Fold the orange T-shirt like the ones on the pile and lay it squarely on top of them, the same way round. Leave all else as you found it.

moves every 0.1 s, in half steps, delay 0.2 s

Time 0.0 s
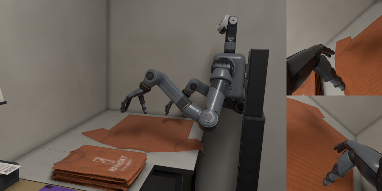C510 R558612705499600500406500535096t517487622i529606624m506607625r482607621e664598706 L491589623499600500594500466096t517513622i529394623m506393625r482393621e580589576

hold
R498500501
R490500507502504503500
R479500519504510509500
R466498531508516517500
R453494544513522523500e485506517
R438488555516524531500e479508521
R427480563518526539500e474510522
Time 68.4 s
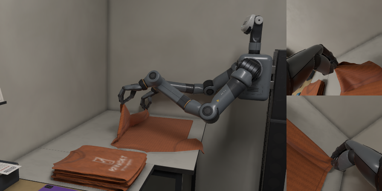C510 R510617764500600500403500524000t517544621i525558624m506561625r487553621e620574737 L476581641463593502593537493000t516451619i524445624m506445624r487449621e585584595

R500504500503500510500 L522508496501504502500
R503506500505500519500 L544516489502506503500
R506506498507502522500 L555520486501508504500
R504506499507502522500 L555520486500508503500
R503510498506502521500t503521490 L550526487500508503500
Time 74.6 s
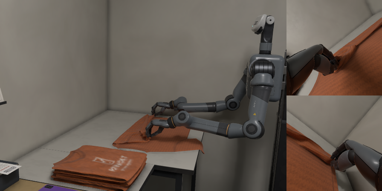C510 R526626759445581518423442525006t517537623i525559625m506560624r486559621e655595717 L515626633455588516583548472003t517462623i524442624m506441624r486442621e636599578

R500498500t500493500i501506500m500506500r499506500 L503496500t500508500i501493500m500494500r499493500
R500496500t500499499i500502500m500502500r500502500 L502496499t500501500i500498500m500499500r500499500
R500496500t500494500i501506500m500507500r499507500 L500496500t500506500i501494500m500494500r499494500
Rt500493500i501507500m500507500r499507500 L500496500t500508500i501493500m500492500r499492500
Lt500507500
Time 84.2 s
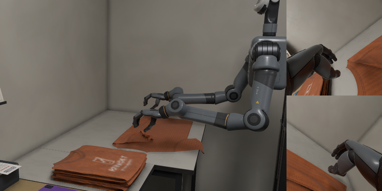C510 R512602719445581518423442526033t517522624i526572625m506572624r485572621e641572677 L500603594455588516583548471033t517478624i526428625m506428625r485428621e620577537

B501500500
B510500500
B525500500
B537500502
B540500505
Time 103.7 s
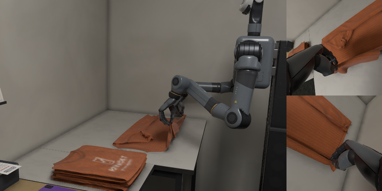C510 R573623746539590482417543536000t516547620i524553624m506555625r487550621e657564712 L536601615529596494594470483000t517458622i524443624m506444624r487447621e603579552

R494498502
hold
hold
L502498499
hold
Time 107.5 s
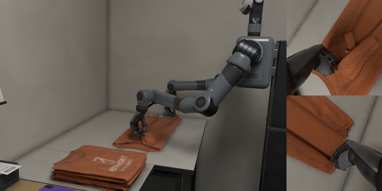C510 R561626750551582475426557537000t516547620i524553624m506555625r487550621e634559714 L502623626531592476573461443000t517458622i524443624m506444624r487447621e573568566

hold
R502498499 L502498499
L503498500
R503498500
hold
hold
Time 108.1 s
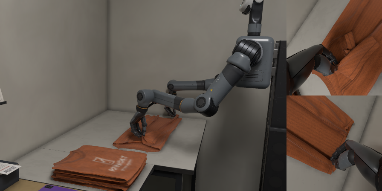C510 R561626750551582475426557537000t516547620i524553624m506555625r487550621e634559714 L502623626531592476573461443000t517458622i524443624m506444624r487447621e573568565

hold
hold
R496500501498502501500 L499504498
R490502500 L497508500
R488504501 L496508501
R491504502 L494506502
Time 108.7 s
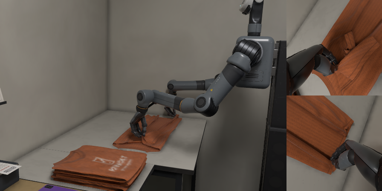C510 R560626750550583474426556537000t516547620i524553624m506555625r487550621e633559714 L502624626531592476573461443000t517458622i524443624m506444624r487447621e573568566

R493500500
R496498501t504516493i499487495 L497500500t501491497
R498500501t503510496i499491496m500495497r500502500 Lt501494498i500505499m500501500r500499500
R497500500t502498501i500499499m500499499r499506500 L499498498t500503500i500499500m500497500r499494500
R497498500501500502500t501486503i501507501m500506500r499512501 Lt500509502i500496501m500495501r499492500
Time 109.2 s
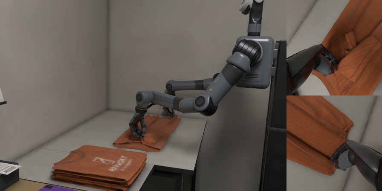C510 R558626750550582474426557537000t516547621i524553624m506555625r487550621e631558714 L501625626531592476573461443000t517458622i524443624m506444624r487447621e572567566

Rt501489503i500504501m500503500r499506500 L497498500501498502500t499509502
R500496500t501487502i501508501m500508501r499508499 Lt499511502i501493501m500493501r499493500
R500496500t500496501i500502500m500502500r500502499 L500498500501500502500t500504500i500498500m500498500r500497500
R498496501501500502500t500493500i501507500m500506500r499507500 L500498500t500507500i501494500m500494500r499493500
R497496500t500498500i500501500m500501500r500501500 L498496501502500503500t500501500i500499500m500499500r500499500
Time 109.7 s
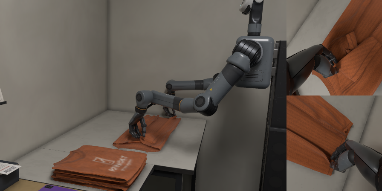C510 R558625750550583474426556537012t517533624i525561625m506562625r486562621e631559714 L501624626530593477573462443016t517470624i525436625m506436625r486436621e573567566

R497496500t500494500i501506500m500506500r499506500 L498496501t500506500i501494500m500494500r499494500
R496494501501500502500t500498500i500501500m500501500r500501500 L497496500502500503500t500502500i500498500m500498500r500499500
R491492502502502503500t500493500i501506500m500506500r499506500 L494490502502500503500t500505500i500495500m500495500r500495500
R488490501502502506500t500499500i500501500m500501500r500501500 L491484504504500505500t500502500i500499500m500499500r500499500
R484488499503504508500t500495500i501506500m500506500r500505500 L489478506505500506500t500504500i500497500m500497500r500497500
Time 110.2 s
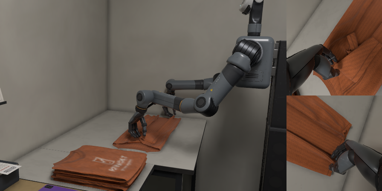C510 R556624751548584475425554539023t517527624i525567625m506567625r486567621e631559714 L500623626527594479574466443027t517475624i526431625m506431625r485431621e573568565

R483486501504506509500t500499500i500501500m500501500r500501500 L488476504505500506500t500502500
R483482501506506511500t500495500i500504500m500504500r500504500 L486472505506500508500t500503500i500497500m500497500r500497500
R484480499509506511500t500498500i500501500m500501500r500501500 L488468507506500508500
R488478497509508511500t500496500i500503500m500503500r500503500 L490468507506500508500t500502500i500498500m500498500r500498500
R490474493508508514500t500499500i500501500m500501500r500501500 L493466510507500510500t500502500m500498500r500498500
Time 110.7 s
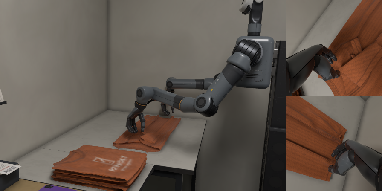C510 R551620751539589477423545545033t517522624i526572625m506572625r485572621e633560714 L496616628521596484576473441035t517479624i526427625m506427625r485427621e573567564

R490468490511510517500t500497500i500503500m500503500r500503500 L497464515507502510500t500502500i500498500
R490464487513514517500t500499500i500502500m500502500r500502500 L499460518509502511500t500502500m500498500r500498500
R491458484516518521500t500497500i500503500m500503500r500503500 L501458522510502513500t500502500i500498500
R492458483516518521500 L504460522510502510500
R496474488510510513500m500501500r500501500 L504474515506502505500
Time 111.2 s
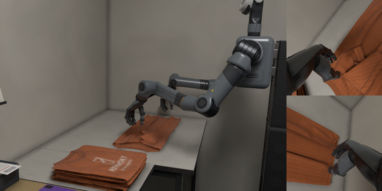C510 R548611748521596484423526558039t516519624i526575625m506575625r485575621e642564711 L495606633511599491578486439040t516481624i526425625m506424625r485424621e574568563

hold
L498500501
hold
hold
R502498499
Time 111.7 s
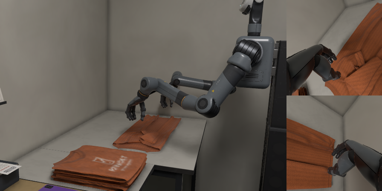C510 R547608747515598487424520562042t516518624i526576625m506576625r485576621e645565710 L495602635508599494577490437041t516482624i526424625m506424625r485424621e574568563

B500500503
B500500510
B500500522
L499500498 B501500535
R498498497 L499500496 B501500546
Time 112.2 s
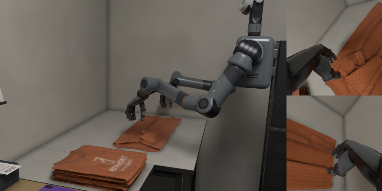C510 R544607744515598487423520560042t516518624i526576625m506576625r485576621e642565710 L494602631508599494579489440041t516482624i526424625m506424625r485424621e575568561

R496498495 B501500555
B501500562
R499500498 L500500497 B502500568
B502500573
B502500577
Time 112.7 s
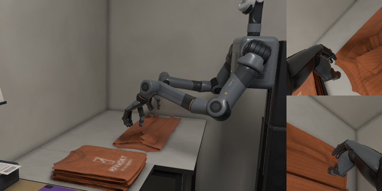C510 R516607718518598491412520543042t516518624i526576625m506576625r485576621e620565706 L492602597510599496590489458041t516482624i526424625m506424625r485424621e586568546

B502500579
R500498497 B502500578
L502498499498498501500 B501500576
B501500572
L501498502500500500500 B502500567
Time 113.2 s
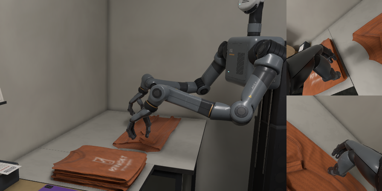C510 R489607674520598497403520515042t516518624i526576625m506576625r485576621e592565693 L501602552510599498598490486041t516482624i526424625m506424625r485424621e606569530

B502500560
R500500503 L498500501 B501500551
L500500503 B501500541
B501500531
R502500503 B500500520
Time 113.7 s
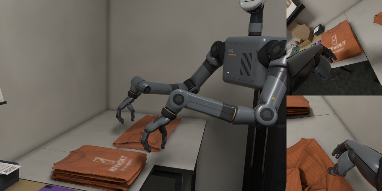C510 R478607638520598501402520494042t516518624i526576625m506576625r485576621e574565678 L516602521510599501599490507041t516482624i526424625m506424625r485424621e623569523

R501500504 L500500503 B501500508
R501500504 L498500504 B508500501
B520500498
B529500499
B528500500
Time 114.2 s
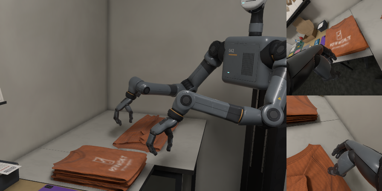C510 R475606632519598501402519491042t516518624i526576625m506576625r485576621e569565674 L516601516510600501599490511041t516482624i526424625m506424625r485424621e622568520

B516500500
B505500497
B502500488
B503500476
R505496506 B504500465
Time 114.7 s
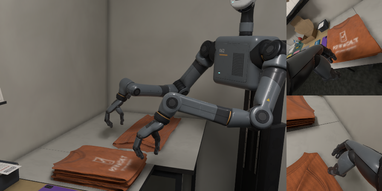C510 R466608629520598502402520492042t516518624i526576625m506576625r485576621e562565672 L506603513511599501599489510041t516482624i526424625m506424625r485424621e614569517

R490508500 L488506501 B507500456
B509500448
R496504501 L496502501500502500500 B510500441
L505496504 B511499434
B512499428
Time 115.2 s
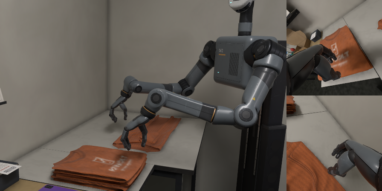C510 R469608658520598498402520509042t516518624i526576625m506576625r485576621e571565683 L489603536511599499599489492041t516482624i526424625m506424625r485424621e596568522

R502498503500502500500 B512499424
B513499422
L497502500 B513499420
B513499420
B513499421
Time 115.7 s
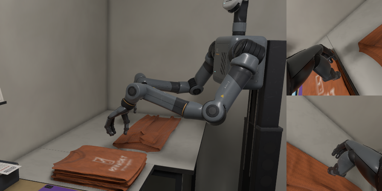C510 R486607702518598492409520537042t516518624i526576625m506576625r485576621e590565696 L470603579510599496593490464041t516482624i526424625m506424625r485424621e568568535

B513499423
B512499427
B511499433
B510499440
B509499447
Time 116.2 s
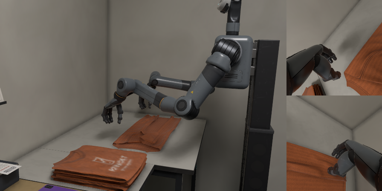C510 R513607739515598487423520561042t516518624i526576625m506576625r485576621e612565704 L464602626508599494579490439041t516482624i526424625m506424625r485424621e545568556

R500498497 B507499456
L500500497 B506500465
L499500496 B504500475
R498500497 B503500485
R498500497500498500500 L499498496 B501500494
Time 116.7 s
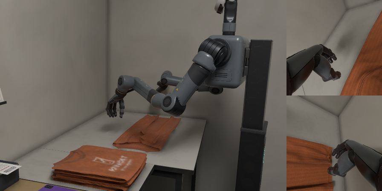C510 R533607755513598485434520572042t516518624i526576625m506576625r485576621e624565706 L466602652507599492568490428041t516482624i526424625m506424625r485424621e535568569

hold
R500498500
L500500500
hold
hold
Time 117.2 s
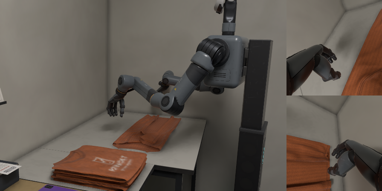C510 R534607756513598485434520572042t516518624i526576625m506576625r485576621e625565706 L466602653507599493568490427041t516482624i526424625m506424625r485424621e535568570

hold
R500498493t500501500i500499500m500499500r500499500 L500500497500502500500i500501500
R499496463501494502500 L500500487501510502500
R501492429502488503500t500502500i500498500r500499500 L500500477501520502500t500499500m500501500r500501500
R502490413504486502500m500499500r500499500 L499500473503524500500
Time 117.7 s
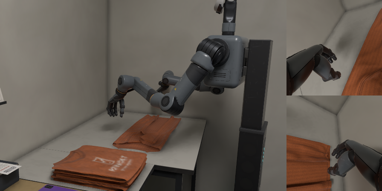C510 R534607753513598486432519571041t517518624i526575625m506575625r485575621e626566705 L466603652506600492565490425041t516482624i526425625m506424625r485424621e534569569

R499490410504484502500i500498500r500499500 L500502470503524500500i500501500
R497494414502482503500m500499500r500499500 L499504473503522500500m500501500r500501500
R498496416500482503500r500498500 L498504474501522502500
R498496416500482503500t500501500m500498500r500499500 L499504476501522502500t500499500i500501500
R498494416501480502500i500499500m500499500r500499500 L501504474503522500500r500501500
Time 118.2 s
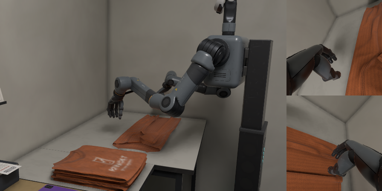C510 R534605729512599491422515561038t517519624i526573625m506574625r485574621e634570698 L466603645503600493547492412039t516481624i526426625m506426625r485425621e534568561

R497494414501478502500t500501500m500499500 L501504474503520500500t500499500m500501500
R497496417502478503500t500501500r500499500 L499504476503520500500i500501500r500501500
R495498418501478504500t500501500m500499500 L499506476502520499500t500499500
R495500418500478503500 L500508477502518499500
R494498416500476503500 L500508477501518502500t500499500m500501500
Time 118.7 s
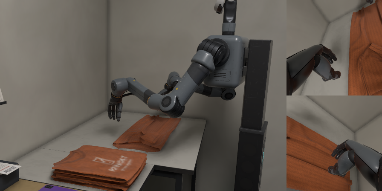C510 R533604706510599495411511544035t517521624i526572625m506573625r485573621e639572692 L466604638502600495529495404037t517480624i526427625m506427625r485427621e533567555

R494500416500476503500 L500506480501518502500i500501500r500501500
R494500416501474504500 L500506480502516499500t500499500
R493502415501472504500e500500497 L499506478502514499500
R493504415500470503500 L500508480502514499500
R493502415498468504500 L499508483501514502500
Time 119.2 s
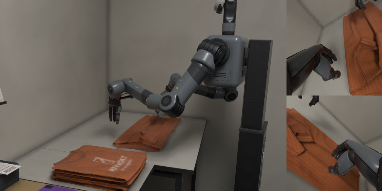C510 R532604683508600499403508522035t517521624i526572625m506572625r485572621e639574690 L466607632501600496513496401035t517479624i526428625m506427625r485427621e532565551

R492502413498466504500 L499508483501514502500
R492504413499466506500 L501508484502512499500
R492506413499466506500 L501508484502512499500
R493506415498464504500 L499510483500512500500
R491506419498462504500 L499510483500510500500
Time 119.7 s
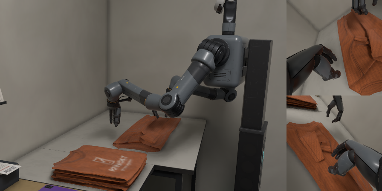C510 R530605659503600501401504490035t517521624i526572625m506572625r485572621e636574689 L466609628500600498501498400035t517479624i526428625m506428625r485428621e531564548

R489506420498462504500 L502510486502510499500
R489506423497464502500 L502512486502510499500
R490506427497466502500 L501514484500510500500
R491508432498466501500 L499514486500510500500
R490510434498466501500 L500514487502510499500
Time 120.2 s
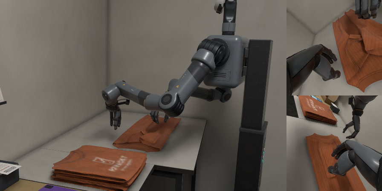C510 R527606637500600501410500457035t517521624i526572625m506572625r485572621e627575688 L466612623500600498491498400035t517479624i526428625m506428625r485428621e531563546

R488508439497466500500 L500514487502508499500
R489510446497468500500 L500516487500508500500
R488512449498468501500 L500516487500508500500
R490516450498470501500 L501516489500508500500
R488520451500470500500 L501516489500508500500
